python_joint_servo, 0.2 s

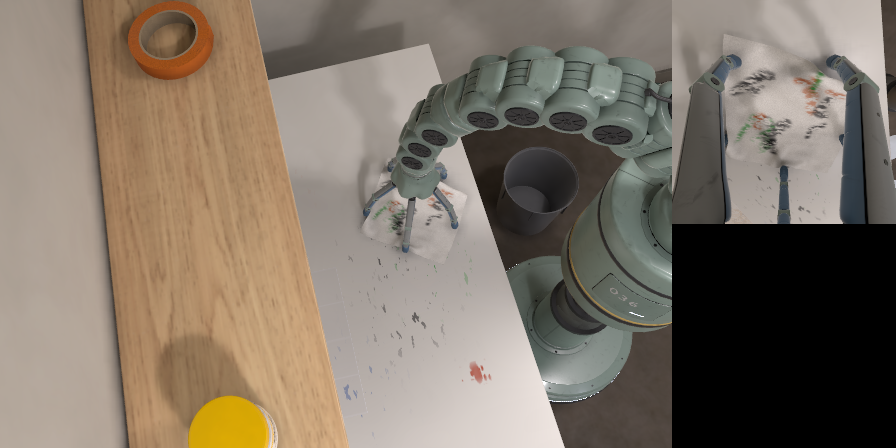R joints 79 20 -3 22 6 10 -137, 142 -464 10, 0 0 -100, 53 85 0, 182, tips 0 -100 191, 95 -31 191, 59 82 191, -59 81 191, -96 -31 191. Torso joints 293. Camera 648 -246 1341, -27 -24 -93, -53 84 -6
arm.servo_j([1.385, 0.352, -0.055, 0.386, 0.107, 0.183, -2.392])
arm.gripper.move(0.182)
arm.move_thumb(0.000, -0.100, 0.191)
arm.move_index(0.095, -0.031, 0.191)
arm.move_middle(0.059, 0.082, 0.191)
arm.move_ring(-0.059, 0.081, 0.191)
arm.move_little(-0.096, -0.031, 0.191)
torso.move(0.293)

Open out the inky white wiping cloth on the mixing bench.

arm.servo_j([1.384, 0.349, -0.052, 0.388, 0.106, 0.181, -2.397])
arm.move_index(0.096, -0.031, 0.191)
arm.move_middle(0.058, 0.080, 0.192)
arm.move_ring(-0.060, 0.081, 0.191)
